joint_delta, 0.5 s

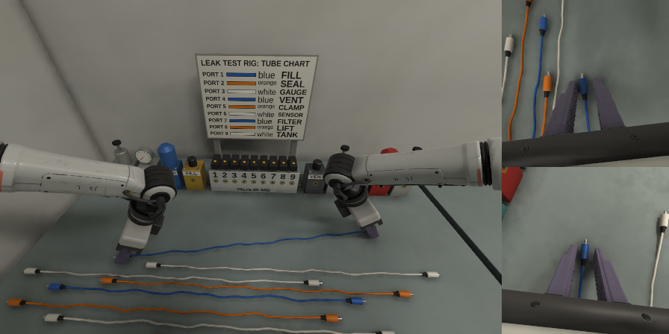R joints 97 30 -125 87 -103 85 -37, 516 -329 18, 6 -54 -84, -99 -11 0, 26. L joints 100 32 -127 98 -97 88 -18, 445 317 18, -6 54 -84, 99 11 1, 26. Torso joints 385. Base. Head 0 38. Camera 156 0 516, 79 0 -62, 0 -100 0

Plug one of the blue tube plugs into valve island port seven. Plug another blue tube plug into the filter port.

R498501499497498497498474 L492508511510491508507474 T501 B500500500 E501500
